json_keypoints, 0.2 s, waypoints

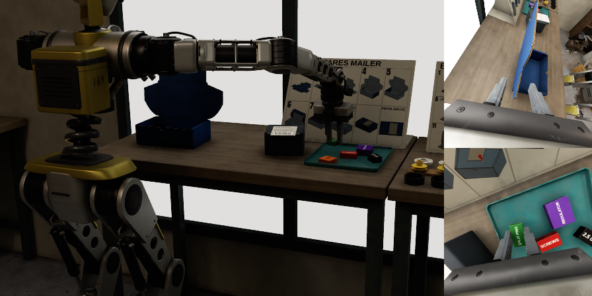R 491 -554 43, 17 -2 -98, -13 -99 0, 24. L 534 144 209, -5 -71 -70, -99 -2 10, 46. Base. Camera -1333 -1031 541, 87 41 -27, 42 -91 -3
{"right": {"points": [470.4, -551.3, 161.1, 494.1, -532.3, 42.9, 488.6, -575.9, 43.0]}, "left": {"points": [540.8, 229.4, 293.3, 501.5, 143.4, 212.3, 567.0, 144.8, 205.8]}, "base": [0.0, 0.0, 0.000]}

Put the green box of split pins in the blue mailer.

{"right": {"points": [470.4, -551.3, 184.1, 492.6, -544.1, 65.9, 490.1, -564.0, 66.0]}, "left": {"points": [540.7, 229.4, 293.2, 501.4, 143.5, 212.3, 566.9, 144.8, 205.8]}}
